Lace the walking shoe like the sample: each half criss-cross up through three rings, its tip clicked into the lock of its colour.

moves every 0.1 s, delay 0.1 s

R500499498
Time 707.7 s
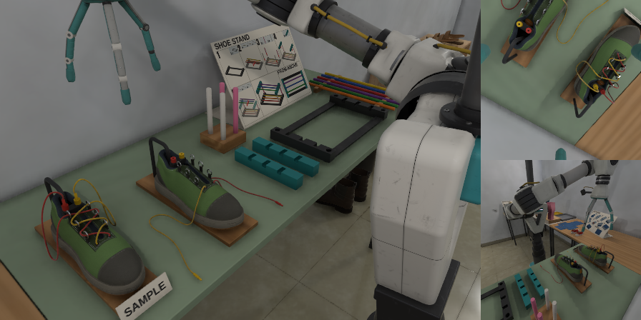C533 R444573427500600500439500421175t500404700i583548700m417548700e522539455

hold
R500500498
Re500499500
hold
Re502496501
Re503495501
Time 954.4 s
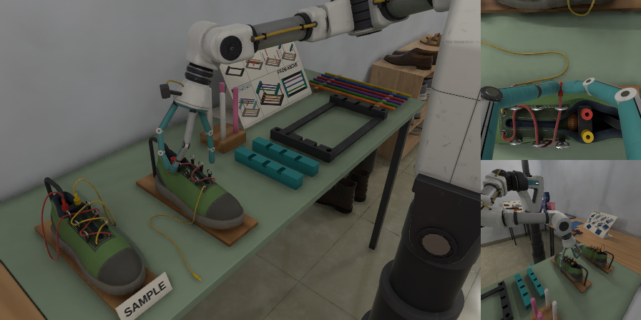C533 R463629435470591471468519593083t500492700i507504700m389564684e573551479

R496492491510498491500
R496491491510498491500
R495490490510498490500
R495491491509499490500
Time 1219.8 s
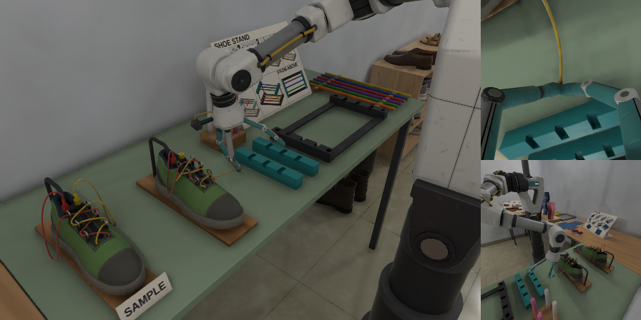C533 R501648466517598509511489599082t500495700i503502698m384567680e571542482

R505477508498495501500
R505478508498495501500
R505478509499495501500e513485506
R505478508499495501500
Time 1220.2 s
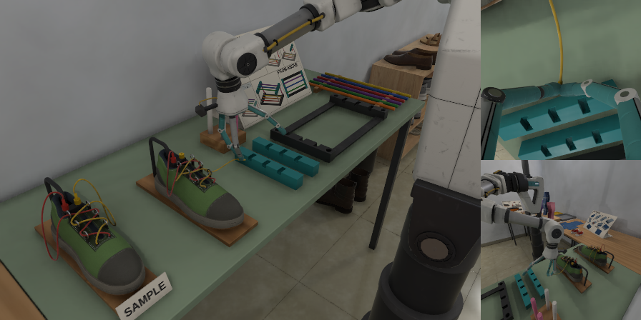C533 R503641469515599508505491599082t500495700i503502698m384567680e576538484

R506478508499495501500
R505478508499495501500
R504478508499495501500
R504478509499495501500
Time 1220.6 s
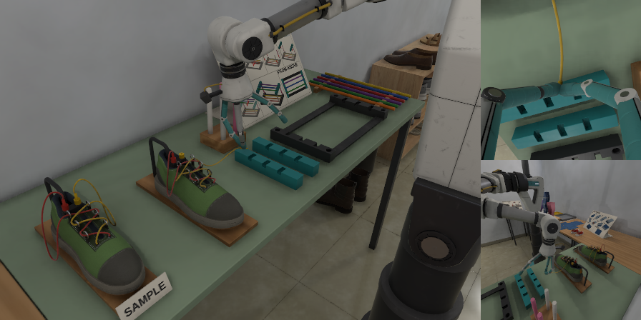C533 R504635472513599508500492600082t500495700i503502698m384567680e580533486

R503478508499496501500
R504478508499496501500
R504478508499496501500
R505477508499496501500
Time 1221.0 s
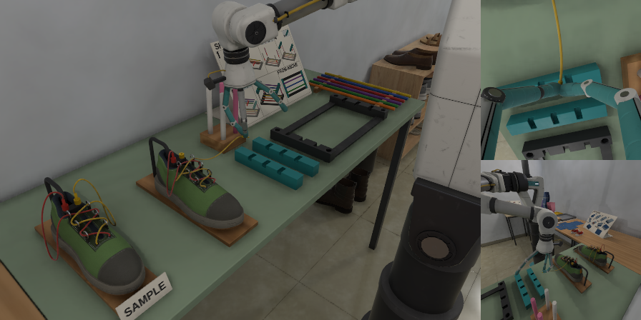C533 R506627475511599507495494600082t500495700i503502698m384567680e584530487

R506477508499496501500
R506477508500496501500
R506478508500496501500
R506478508499496501500e512488502
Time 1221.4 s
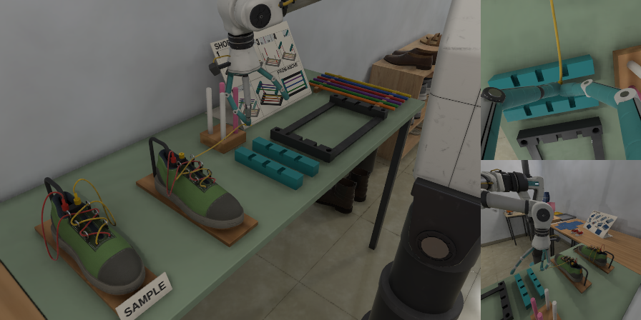C533 R507620478509599507490494599082t500495700i503502698m384567680e589527488

R506479509499496500500
R506479509499496501500
R505482507
R504485505500497501500
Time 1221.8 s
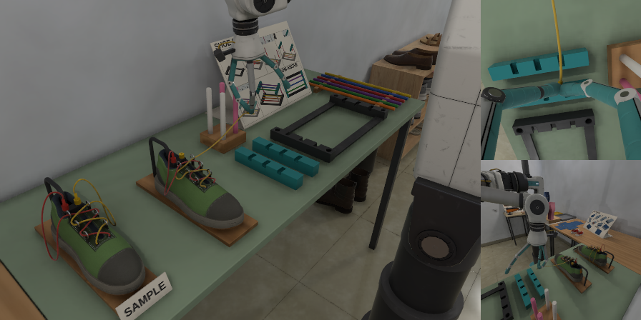C533 R509613482508600506485495599082t500495700i503502698m384567680e593523489

R502490503
hold
hold
hold
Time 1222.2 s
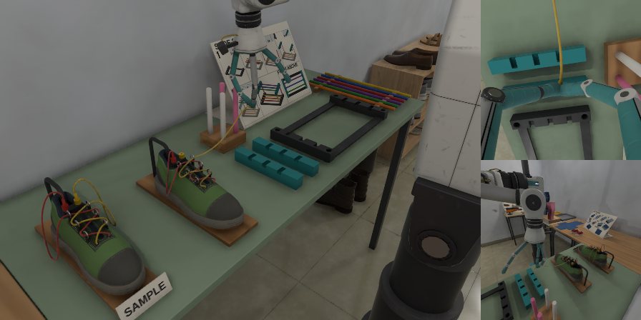C533 R510610483507600506483495598082t500495700i503502698m384567680e595521489

hold
hold
hold
hold
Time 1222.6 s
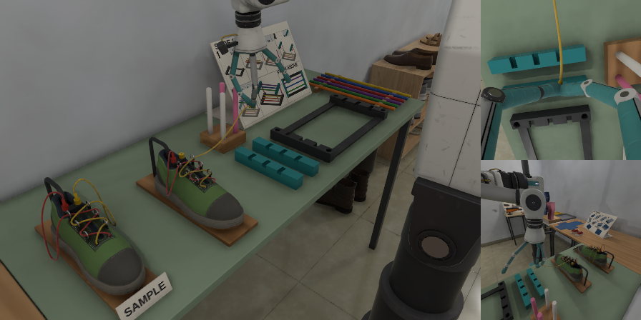C533 R510610483507600506483495598082t500495700i503502698m384567680e595521489

hold
hold
R500498499
R501497500
R501496503499500501500
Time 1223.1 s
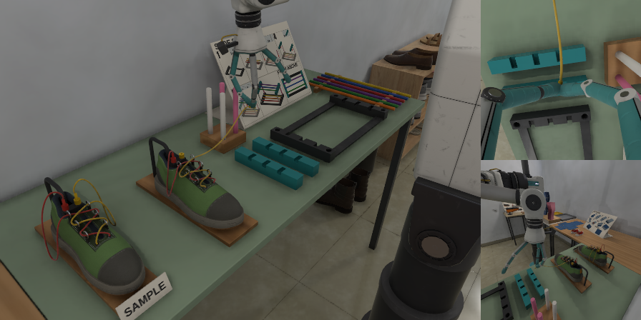C533 R510610483507600506483495598082t500495700i503502698m384567680e595521489

R502495504499499501500
R503494506498499502500
R503494505
R502495505
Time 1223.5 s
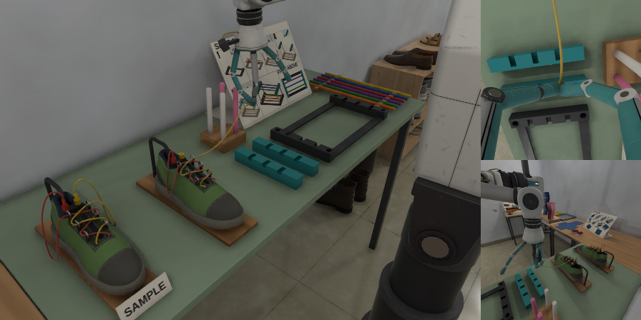C533 R510609485506600505483496598082t500495700i503502698m384567680e597521489

R500496503499499501500
hold
hold
hold
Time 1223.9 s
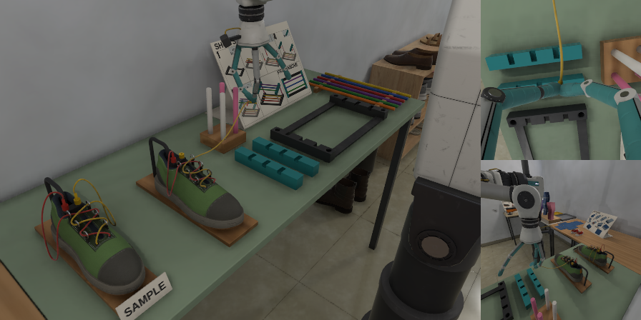C533 R510608486504600503482497598082t500495700i503502698m384567680e598521489

hold
R498496498499500502500
R495494497496499505500
R491490495493499509500
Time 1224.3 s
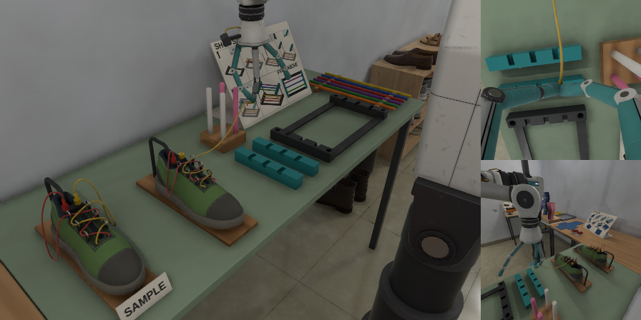C533 R510608486503600503482498598082t500495700i503502698m384567680e599521489

R488488494490498511500
R486487493489498513500
R485488493488498514500
R484492491487498514500
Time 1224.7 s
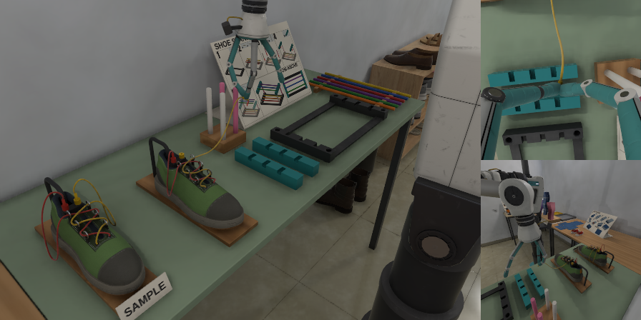C533 R505604484491599491479507598082t500495700i503502697m384567680e603521489

R483496488487498514500
R482499485487498514500
R481501483487498514500
R481501483487499514500
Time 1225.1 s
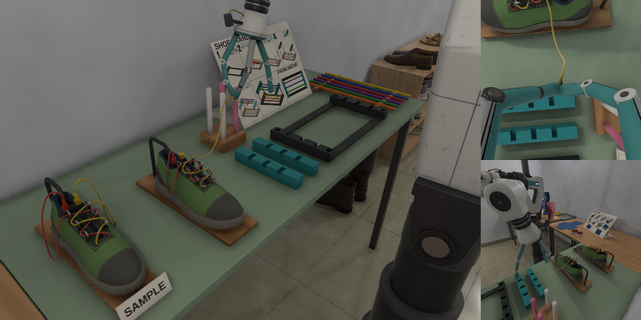C533 R498603479475594476475517595082t500495700i503502697m384567679e607523489

R482502483487499514500e506507499
R483503483488499513500
R484505483488498513500
R484508482488498512500
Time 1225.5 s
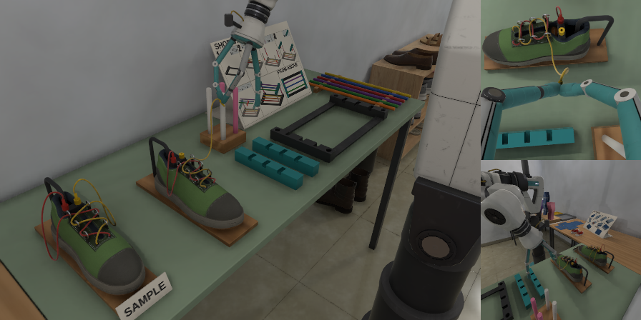C533 R492603474463586464471526592082t500495700i503502697m384567679e609526489

R484511481488499512500
R484512481489499512500
R484512481489499512500
R484512481489498512500
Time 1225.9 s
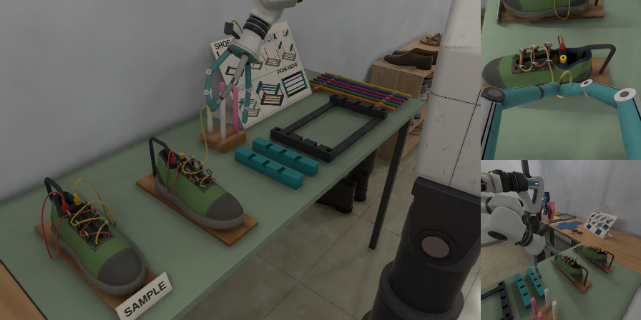C533 R485606467453574452465534587082t500495700i503502697m384567679e609531488

R483512481489498511500
R483513480490499509500
R483513480492501508500
R483513480494501507500
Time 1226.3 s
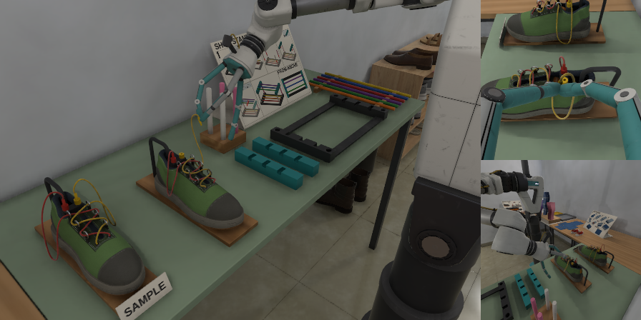C533 R479609461445561443459540582082t500495700i503502697m384567679e606538487

R484513481495501506500
R486511484496501504500
R489509487496501503500e491511498
R493505491498501502500
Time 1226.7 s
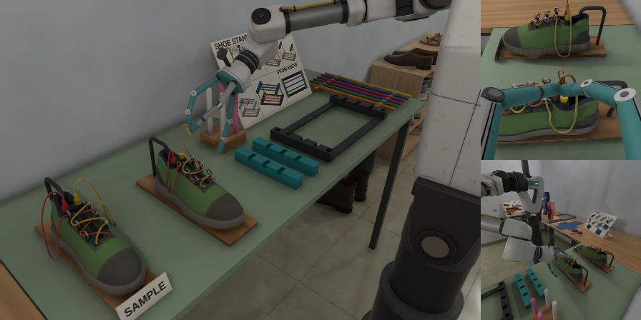C533 R473614455440552439456542579082t500495700i503502697m384567679e602544486

hold
hold
hold
hold
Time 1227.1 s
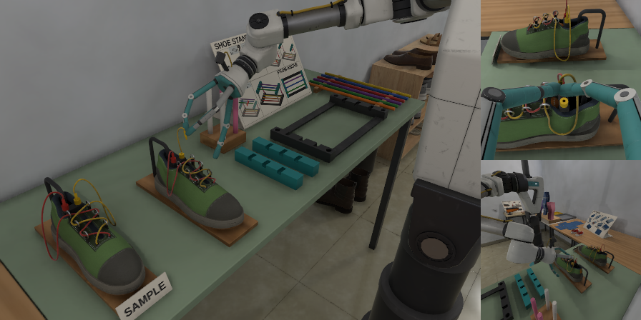C533 R471615453439551439456543579082t500495700i502502697m384567679e601545486

hold
hold
hold
hold
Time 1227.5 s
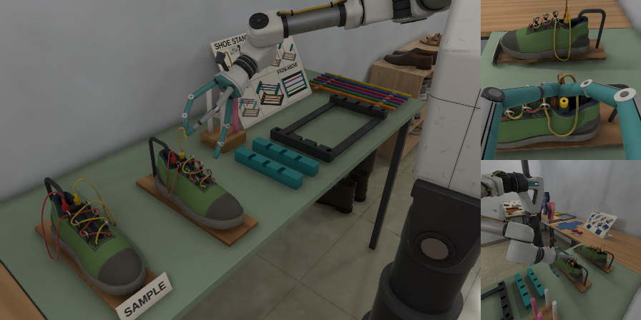C533 R471615453439551439456543579082t500495700i502502697m384567679e601545486

hold
R500500498500500501500
R499503497500500503500
R498506497499501505500
R497508496499501506500
R497509496499502507500
